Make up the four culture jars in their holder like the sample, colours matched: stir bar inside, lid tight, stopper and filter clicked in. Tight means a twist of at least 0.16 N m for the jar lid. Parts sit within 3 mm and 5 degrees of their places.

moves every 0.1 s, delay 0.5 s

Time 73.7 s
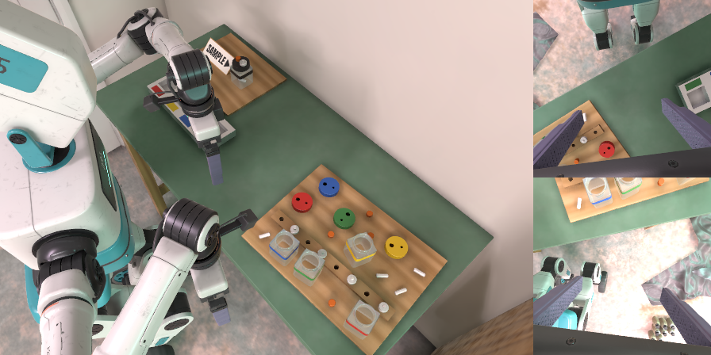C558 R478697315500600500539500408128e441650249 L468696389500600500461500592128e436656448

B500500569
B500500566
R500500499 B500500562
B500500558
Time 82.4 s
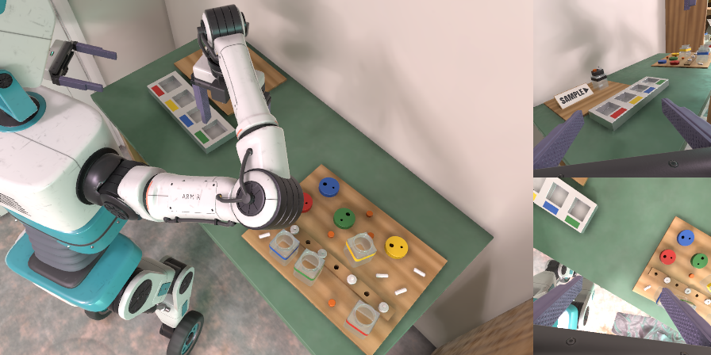C558 R484678393500600500590500457128e502632323 L383721485597521490490500400128e266680443

R516502489500515496500e493498487
R518503487500517496500e492499486
R520505485500519495500e491500485
R520505483500521495500e490501483
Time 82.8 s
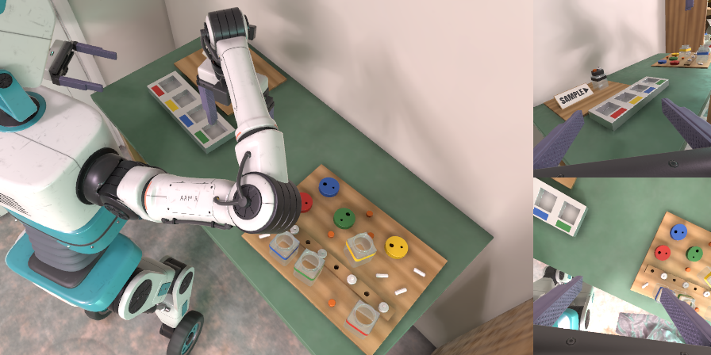C558 R488679391503600499585497448128e501632322 L383721485597521490490500400128e266680443

R520505480501523495500e490502482
R521507478501524496500e489503480
R520508476501524497500e489505480
R519510475502525497500
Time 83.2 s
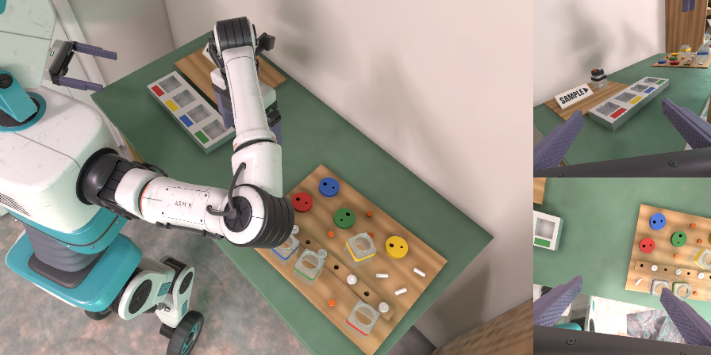C558 R495680386508600498570493429128e499631316 L383721485597521490490500400128e266680443

R518512474502525497500
R516514473502525498500e488512480
R513516474502525499500e490515481
R511518475502524500500e491517482
